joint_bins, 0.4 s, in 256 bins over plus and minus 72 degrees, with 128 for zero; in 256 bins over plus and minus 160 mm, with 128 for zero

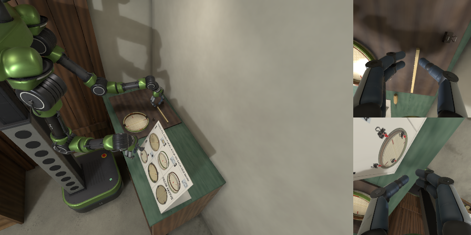R joints 37 -15 131 39 -100 118, 352 -338 98, 0 -1 -100, -79 -61 0, 13, tips 0 -15 145, 12 15 147, -12 15 147. L joints -19 31 70 -13 -68 -158, 674 33 79, -7 0 -100, 100 3 -7, 28, tips 0 23 145, 12 -22 146, -12 -22 146. Torso joints 636. Base. Camera 253 -890 1035, 38 56 -74, 88 -47 10

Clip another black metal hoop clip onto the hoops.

128 128 128 128 128 128 27 128 128 128 128 128 128 128 128 128 136 142 102 133 144 120 57 128 128 128 128 128 128 128 128 128 128 128 128 128
